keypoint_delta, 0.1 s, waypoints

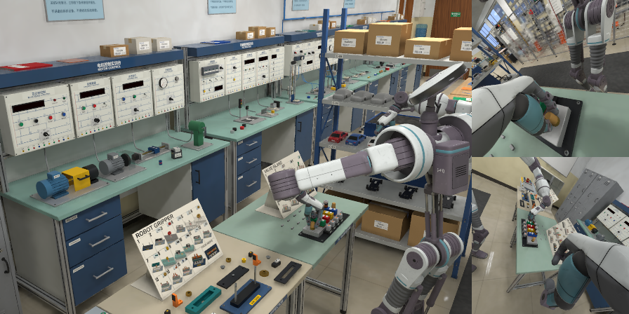R 882 784 2517, 0 100 0, -93 0 -36, 22, tips 24 29 133, 25 88 135, 9 54 92. L 401 1103 2049, -1 100 -1, -98 -1 -18, 0, tips 8 -43 153, 37 -68 155, 9 -56 87. Base. Camera 1169, 0 34 94, 100 0 0

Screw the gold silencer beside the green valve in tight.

R499500501505501501497501498t500500500i500500500m500499500 L500501500500501502500501502t495502500i504498500m500500500 B500500500
